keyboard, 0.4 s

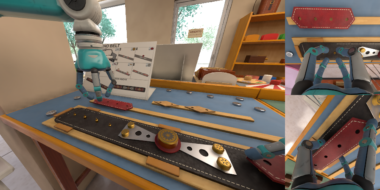R 272 163 76, 0 100 0, 37 0 93, 53, tips 0 -33 123, 93 0 111, 0 33 123, -91 0 113. L -133 111 271, 0 100 0, 92 0 40, 30, tips 0 22 123, 22 0 123, 0 -22 123, -22 0 124. Base. Camera 1059, 0 38 92, 100 0 0

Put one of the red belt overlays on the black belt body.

R> a1 f7 w1 x15
